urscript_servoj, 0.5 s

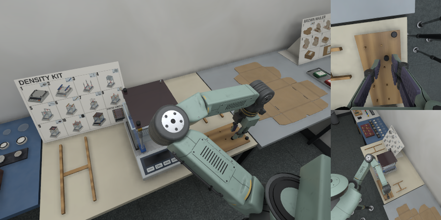R joints -7 112 80 131 67 83 6, 382 -308 887, 0 0 -100, -75 66 0, 26. Torso joints 606. Base. Camera 425 235 1542, 34 -55 -76, -84 -54 1
servoj([-0.1184, 1.9525, 1.3978, 2.2881, 1.1709, 1.4464, 0.1085])
rq_move(199)
set_torso([0.606])
set_base([0.000, 0.000, 0.0000])

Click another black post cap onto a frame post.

servoj([-0.1002, 1.8634, 1.4481, 2.3168, 1.2726, 1.4607, 0.0682])
